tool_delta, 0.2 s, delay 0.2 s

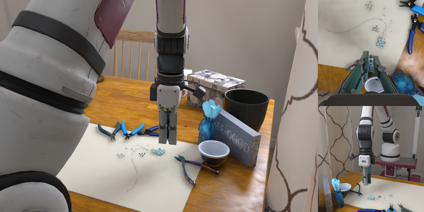R 31 369 663, 0 100 1, 16 -1 99, 11. Camera 447, 1 40 92, 100 -2 0

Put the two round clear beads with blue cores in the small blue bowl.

R412517497500500500496
